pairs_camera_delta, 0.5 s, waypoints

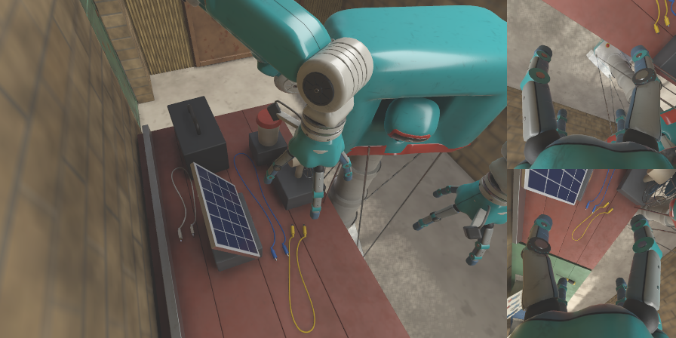R 99 15 503, 1 60 80, 100 -4 1, 126, tips 0 -73 123, 72 0 123, 0 72 123, -72 0 123. L 408 113 563, 1 59 80, -100 4 -2, 126, tips 0 73 123, 73 0 123, 0 -73 123, -73 0 123. Base. Camera 848, -1 -60 -80

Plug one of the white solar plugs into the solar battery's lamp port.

R: rotation rx=+0.0 ry=-0.1 rz=+0.0 | L: rotation rx=+0.0 ry=+0.0 rz=+0.0 | base forward=-99 left=+17 turn_left=-13.0
